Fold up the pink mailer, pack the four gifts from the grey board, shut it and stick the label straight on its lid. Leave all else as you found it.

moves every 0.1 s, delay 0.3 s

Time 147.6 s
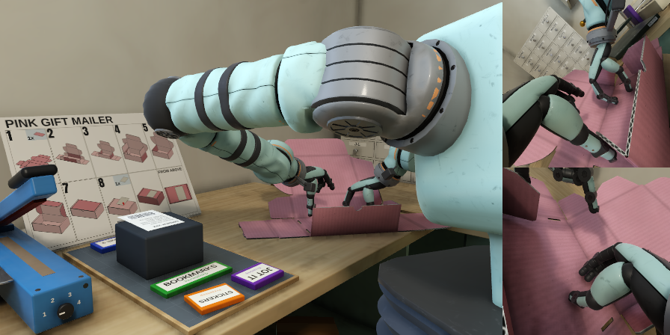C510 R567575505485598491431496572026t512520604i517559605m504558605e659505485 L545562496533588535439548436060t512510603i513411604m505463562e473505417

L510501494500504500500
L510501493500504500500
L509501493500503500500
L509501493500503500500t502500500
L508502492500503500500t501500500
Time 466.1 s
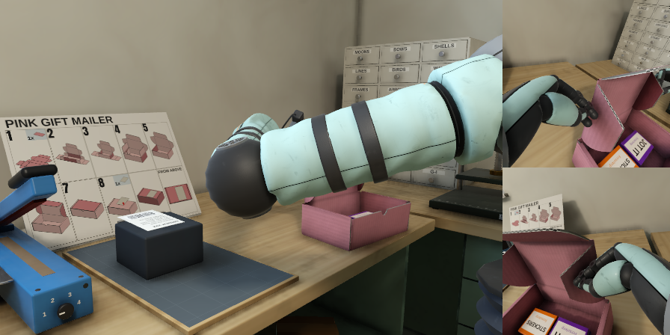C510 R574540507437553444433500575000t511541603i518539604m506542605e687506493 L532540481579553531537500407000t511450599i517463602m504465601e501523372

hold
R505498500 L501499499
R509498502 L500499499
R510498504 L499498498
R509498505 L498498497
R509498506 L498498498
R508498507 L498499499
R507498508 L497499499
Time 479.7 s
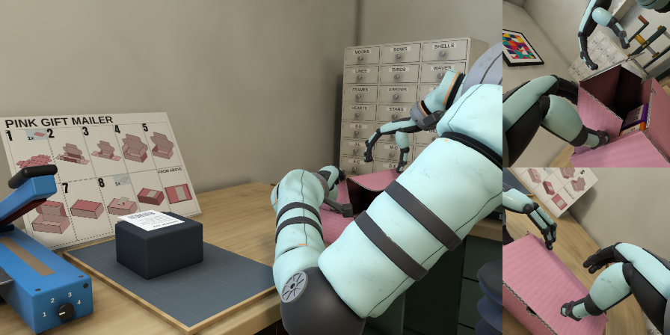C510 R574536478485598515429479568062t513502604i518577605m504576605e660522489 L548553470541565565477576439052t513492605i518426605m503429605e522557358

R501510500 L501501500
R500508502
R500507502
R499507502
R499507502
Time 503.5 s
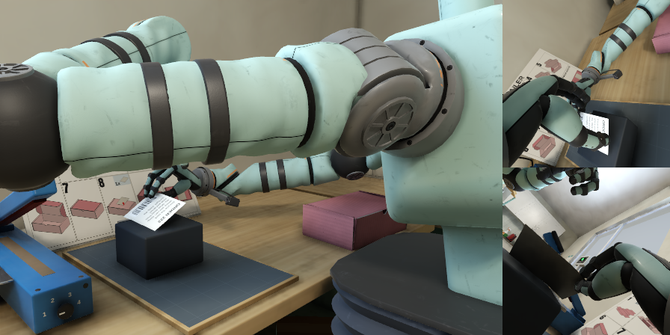C510 R454549453436545438467411469000t513535604i518544605m502543605e558535483 L474526427508599510510509401054t513494604i518427605m503427605e459506331

R503493499
hold
hold
R502498500
hold
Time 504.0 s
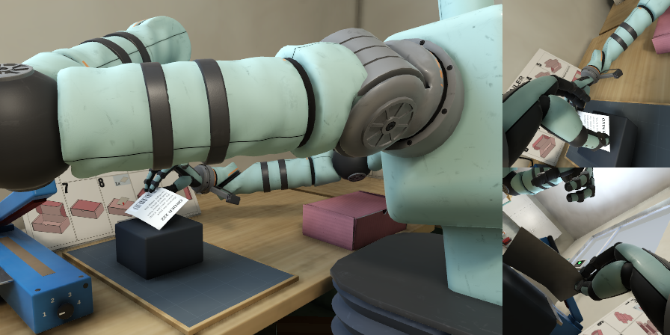C510 R454546452435543437469410471000t513535604i518544605m502543605e559536483 L474526427508599510510509401054t513494604i518427605m503427605e459506331

R502497500
R503494500500500501500
R503490500499500501500
R504488500499500501500
R505487500
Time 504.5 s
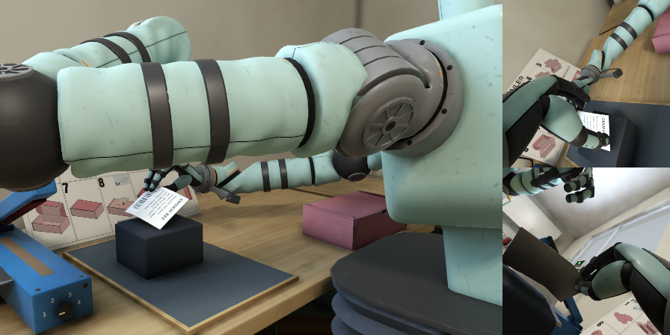C510 R454545452435543438469410471000t513535604i518544605m502543605e560535484 L474526427508599510510509401054t513494604i518427605m503427605e459506331

R508488502499500501500m502492496
R510489504
R511489504
R512490503i499490496m500494497
R508493502
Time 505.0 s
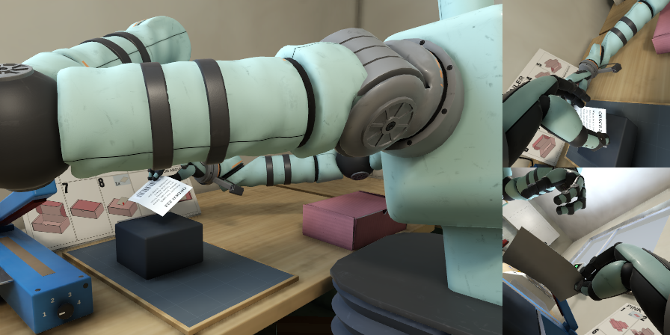C510 R457540453434541437470409472000t513535604i518544605m504543605e563536488 L474526427508599510510509401054t513494604i518427605m503427605e459506331

hold
hold
hold
hold
R516497507 L504498503499502501500
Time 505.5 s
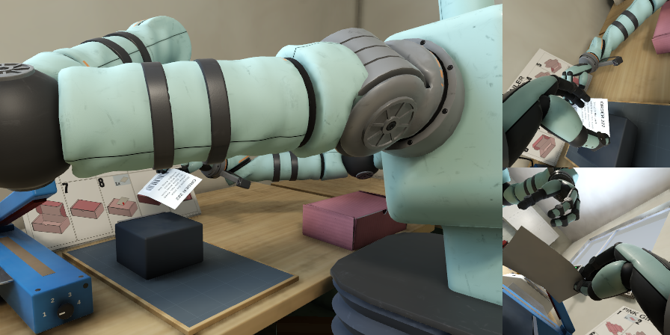C510 R460537454434541437470409472000t513535604i519543605m504543605e566536491 L474526427508599510510509401054t513494604i518427605m503427605e459506331

R530497514 L507498506499503501500
R535497518 L508497507499503501500
R535497519 L509497508499503501500
R535496518 L514499512498504502500
R535496516 L519500516497505502500
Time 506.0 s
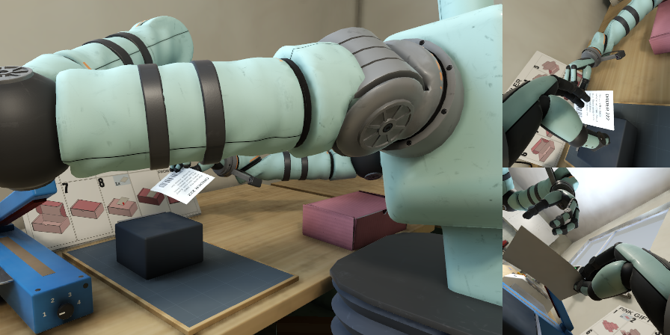C510 R469537459434541437470409472000t513535604i519543605m504543605e576538498 L476526429507599508506508400054t513494604i518427605m503427605e458506334

R536498515500500500500 L522500518497506502500e493506535
R537499514i498490495 L524499519498506502500e495506536
R535499514 L524499518498505502500e496503536
R534499513 L523500518497505502500
R535499514 L522500518497506502500
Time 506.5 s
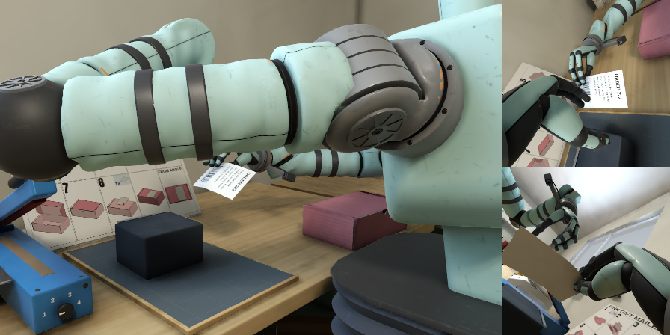C510 R489536469433541438469409472000t513535604i519543605m504543605e596538506 L486527438504600503496503400054t513494604i518427605m503427605e454508350

R536499515 L522498518498506502500
R535499514 L521499518498505501500
R534499513 L520499517498505501500
R534499513 L521501515498505502500
R534499514 L522503514499505501500
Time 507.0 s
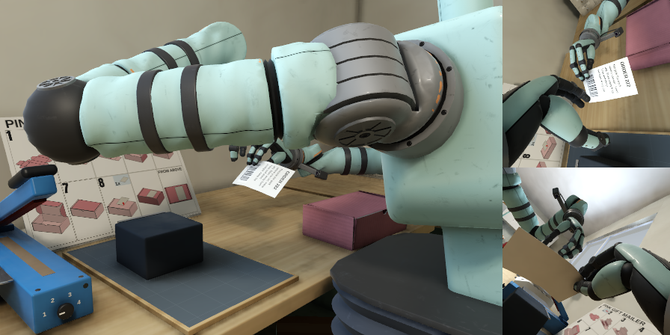C510 R508537477433541438470409472000t513535604i519543604m504543605e614537509 L498527448501600496486497401054t513494604i518427605m503427605e454507370

R534499515 L522504513499505500500e509506526
R534500515 L522504512499504500500e510507525
R534501514500500500500 L523505512499504501500
R534502514 L523506512499504501500
R534502514500500501500e524495494 L524505512499504500500
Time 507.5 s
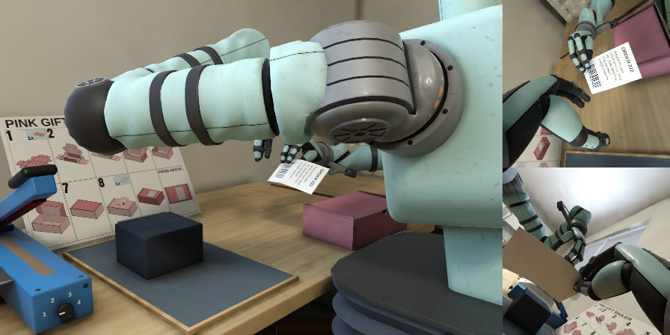C510 R526537486433541438470409472000t513535604i519543604m504543605e632532509 L510529457498600493477493403054t513494604i518427605m503427605e458507385

R532503513t503515494 L524504512499504500500
R531504514501500501500 L524504512500504500500
R532505514 L523505512500504500500
R534506512501500501500 L523505511499504500500
R535505512 L524505510499504500500e517506521
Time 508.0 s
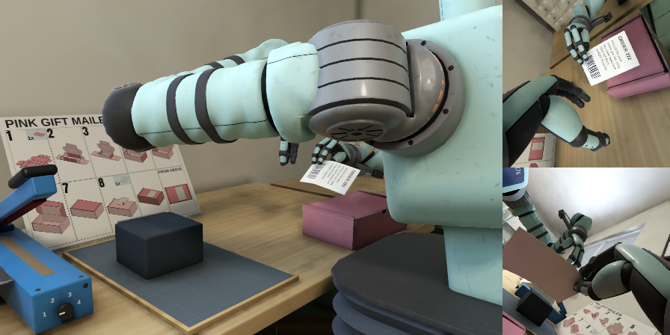C510 R545539494432541439470409472000t514535604i519543604m504543605e646527506 L523533465497599490469490405054t513494604i518427605m503427605e465508399

R535505512501500501500 L525505511499504500500e518507520
R533505511501500501500 L524506512499504501500e519505520
R521502507 L524506512500504501500
L522505511500504500500
L513502506
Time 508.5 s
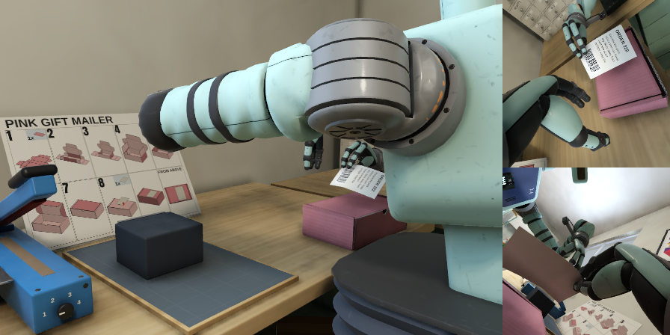C510 R564543502431541440471409471000t514535604i519543604m504543605e656521502 L536537472495599487462486409054t513494604i518427605m503427605e474510411

hold
hold
hold
hold
hold
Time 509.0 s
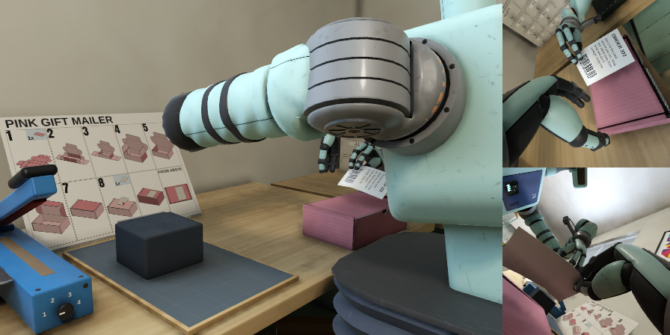C510 R565543502431541440472409470000t514535604i519543604m504543605e657520501 L542539475494599487459486410054t513494604i518427605m503427605e479510415

R499499499
R498499498 L499499498
R499499498
hold
hold
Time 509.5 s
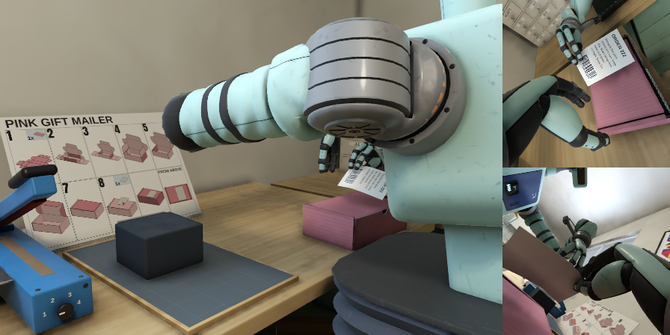C510 R565543502431541440472409470000t514535604i519543604m504543605e656521502 L542539475494599487459486410054t513494604i518427605m503427605e479510415

R500500498500502499500 L503502502500503500500
R499502498499504498500 L506505504501506501500
R499503498498504498500 L507506504501506501500
R499502498498503498500 L507506504501506501500
R498502498499503497500 L508506504501506501500
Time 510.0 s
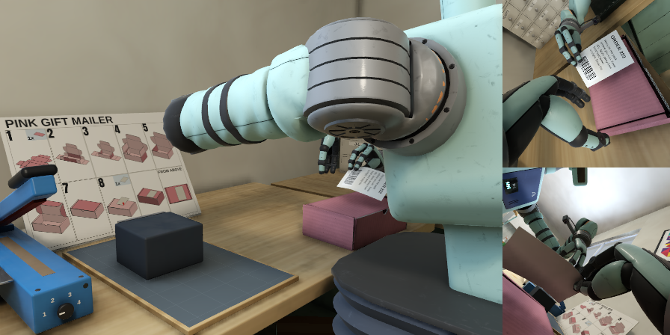C510 R564544502430541442469409472000t514535604i519543604m504543605e657521501 L543540476493599488455486412054t513494604i518427605m503427605e480512416

R498503498499503497500 L508506504501506501500
R499503498498503498500 L507506504501506500500
R499502498498504498500 L507506504501506500500
R499502498499504498500 L507506505501506501500
R499502498499503498500 L505506505501506501500
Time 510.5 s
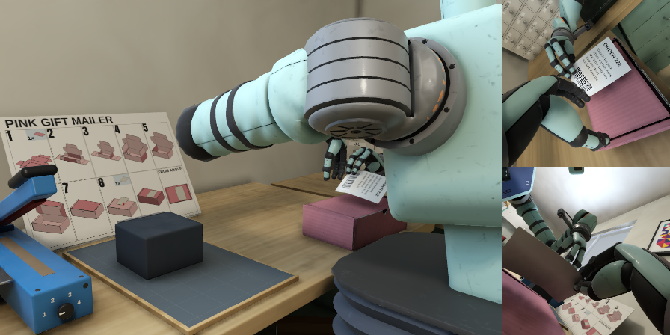C510 R564547502429542444464410477000t514535604i519543604m504543605e658521500 L547545480491599490445487418054t513494604i518427605m503427605e484515418

R499500498 L503503502
R499499498
hold
hold
L500498499500501500500
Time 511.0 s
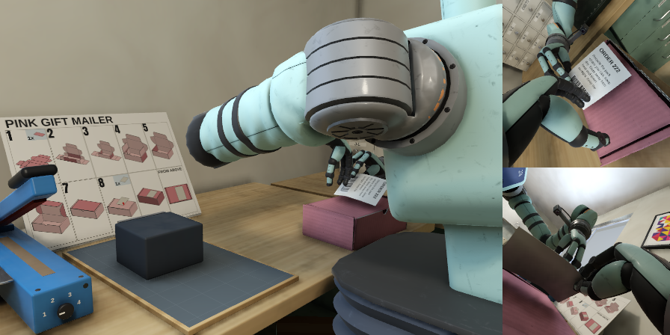C510 R563548502427543447460410481000t514535604i519543604m504543605e659521499 L550547482489599492439487422054t513494604i518427605m503427605e487517420

hold
hold
R501501498 L500500499
R501503497 L501501499
R501503497 L501502499
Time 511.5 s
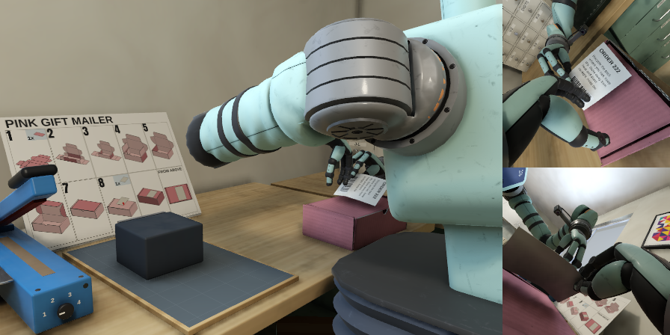C510 R563548502427543447461410481000t514535604i519543604m504543605e659521499 L550547482489599492438487423054t513494604i518427605m503427605e487517420

R500502498 L501502500
R500501498 L502502500
R500500498 L502502500
R501501499 L501502500
R502501500 L501502499
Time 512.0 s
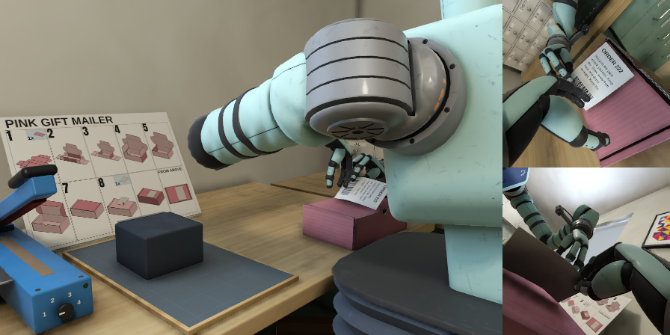C510 R563551501427543447461410481000t514535604i519543604m504543605e659522499 L550549483489599492438486423054t513494604i518427605m503427605e488518420

R502501500500500499500 L501502499
R502502500 L501501500
R501502501501500499500 L502501501
R501502501 L502502500
R501502500501500499500 L501502500
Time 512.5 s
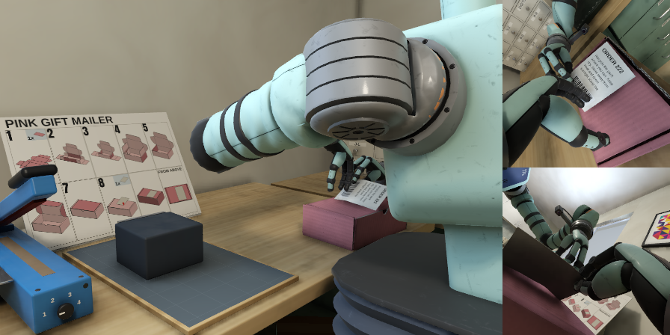C510 R564552502428544447460410481000t514535604i519543604m504543605e659523499 L551551483489599492438487423054t513494604i518427605m503427605e489520420

R501502499 L501502499
R500501499501500499500 L502503499
L502502500
hold
L500499499
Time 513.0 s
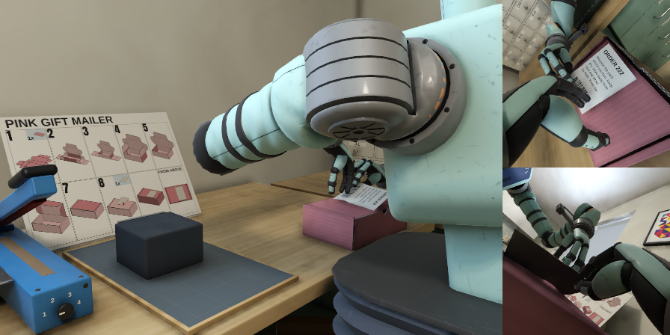C510 R564554502428546447458411479000t514535604i519543604m504543605e659523499 L552553484489599492438486423054t513494604i518427605m503427605e490521420

L500499498
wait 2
R499498498
R498498498501498500500
R498498499501497500500
R498499499500498499500
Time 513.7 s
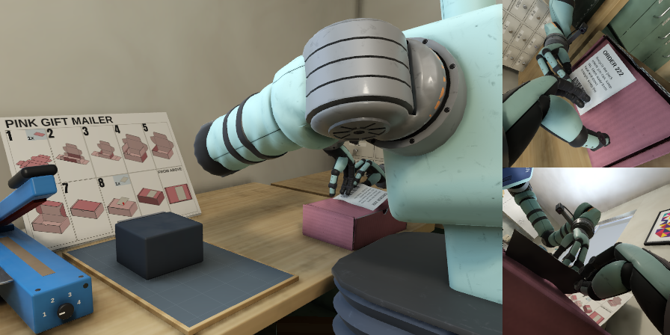C510 R564554502429546447458412479000t514535604i519543604m504543605e659523499 L552554484489599492438487423054t513494604i518427605m503427605e490521420

R499498498
R500498498500499500500t503515494i497491496m500493496
hold
hold
Ri500492496
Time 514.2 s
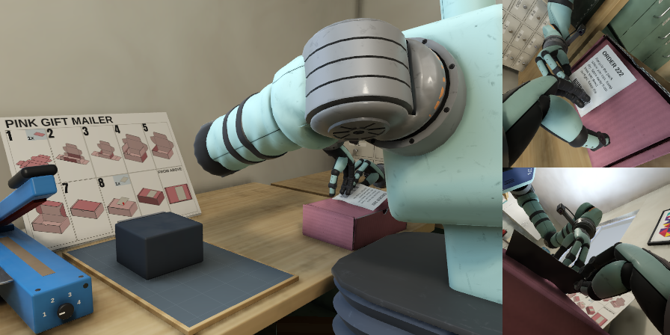C510 R563554502431547445458412477000t514535604i519543604m504543605e657523500 L552554484489599492438487423054t513494604i518427605m503427605e490521420

L499500498
L498502497
L498501497
Ri499490496 L499500498
L500500498
